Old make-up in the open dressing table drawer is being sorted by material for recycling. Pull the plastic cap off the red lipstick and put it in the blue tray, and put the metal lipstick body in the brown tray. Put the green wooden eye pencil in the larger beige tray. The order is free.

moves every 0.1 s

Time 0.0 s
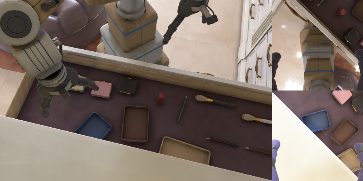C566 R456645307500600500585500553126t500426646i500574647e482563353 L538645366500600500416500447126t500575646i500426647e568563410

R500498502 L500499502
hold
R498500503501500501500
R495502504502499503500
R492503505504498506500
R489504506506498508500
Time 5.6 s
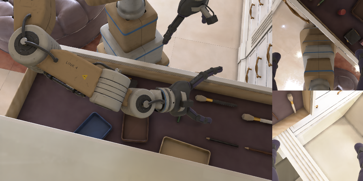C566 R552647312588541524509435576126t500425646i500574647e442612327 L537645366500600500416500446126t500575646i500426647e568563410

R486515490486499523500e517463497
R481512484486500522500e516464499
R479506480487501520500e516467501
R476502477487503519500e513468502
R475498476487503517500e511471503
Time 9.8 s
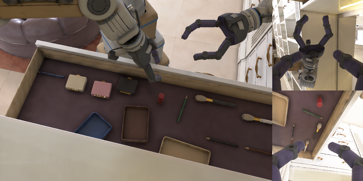C566 R515647334544590501496500600044t500468646i500528646e431574329 L538630342409518463538500407053t500535646i500466646e608616427

L499498502
L498497503
Ri500501500
L499498503
hold
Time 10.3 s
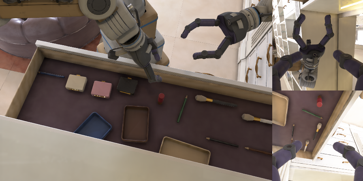C566 R515647334544590501496500600054t500465646i500535647e431574329 L537630343409518463538500407053t500535646i500466646e608616427

hold
hold
R500502501e502509498 L500502502e499503498
R500508501e502520496 L500508502e499509498
R499514501e502529495 L500514501e499516498
R500519502e502534495 L500519501e499520498
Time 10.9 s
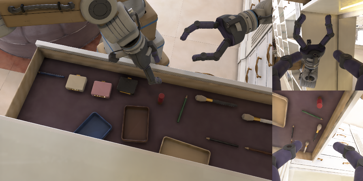C566 R515651334544590501496500600054t500465646i500535647e431581328 L537634343409518463538500407053t500535646i500466646e608620427

R500524502e503537495 L499523501e499524498
R500526501500500500500e503537496 L499525502e498525498
R499523501e502533496 L500524502e499524498
R500522502e502531497 L500522501e499523498
R500521502e503530497 L500520501e499522498
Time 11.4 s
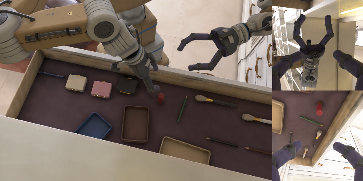C566 R515665334544590502496500600054t500465646i500535647e432599326 L537647342409518463538500407053t500535646i500466646e608633427

R500521502e503530497 L499521502e499523498
R500519501e503528498 L499520502e500522498
R500519501e503528498 L500520502e500522498
R500521501e503530497 L500521501e500523498
R500521501e503530497 L500521501e500523498
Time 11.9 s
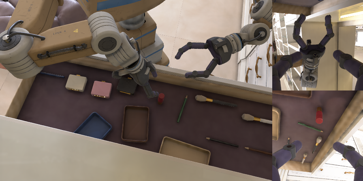C566 R515676334544590502496500600054t500465646i500535647e432614325 L537659343409518463538500407053t500535646i500466646e609645427

R499522502e503531497 L500522502e500524498
R500521502e503530497 L500520502e500523498
R500519501e504528498 L499518501e500522498
R500517501e504528498 L499516501e501521498
R500512501e504525498 L500512502e501519498
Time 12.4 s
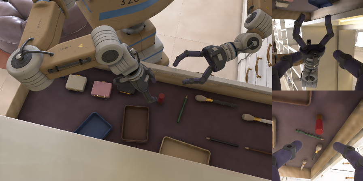C566 R515688334544590502496500600054t500465646i500535647e433630323 L537670343409518463538500407053t500535646i500466646e610658427

R500506501e504518498 L500506502e500511498
R500501502e504509498 L500501502
Re503503499
hold
hold
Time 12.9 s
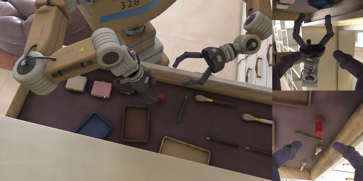C566 R515689334544590501496500600054t500465646i500535647e434635323 L537672343409518463538500407053t500535646i500466646e610661427

hold
R505511502t500502500i500497500e504500499
R510522503t500508499i500489498e507500499
R512527503t500505499i500492498e510502499
R511527503500500500500t500514497i500481495e511505499
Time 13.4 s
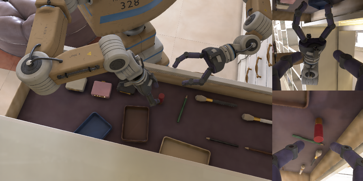C566 R519698335544590502496500600041t500470645i500528646e437635323 L537672343409518463538500407053t500535646i500466646e610661426

R509523502t500499501i500503501
R507517502i500506502
R506512502
R504509502i500504501
R502505502
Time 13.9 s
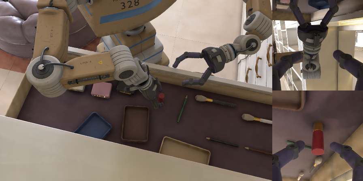C566 R523707335544590502496500600044t500470646i500530647e441639323 L537672343409518463538500407053t500535646i500466646e610661426

hold
hold
Rt500505500i500495500
hold
Rt500506500i500495500
